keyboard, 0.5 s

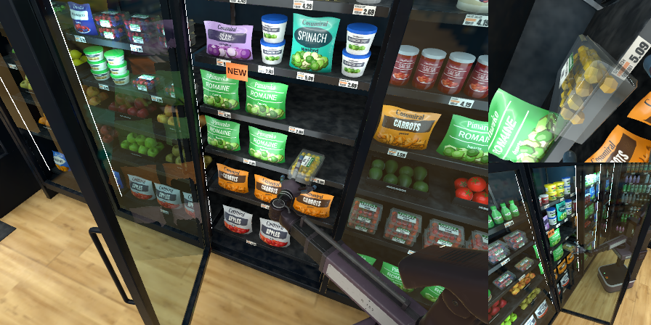R 237 937 1051, 47 4 88, -2 100 -4, 142, tips 0 -99 137, 75 43 145, -75 44 144. Camera 999, -1 63 77, 100 1 0

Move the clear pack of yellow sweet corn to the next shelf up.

> f36 i1
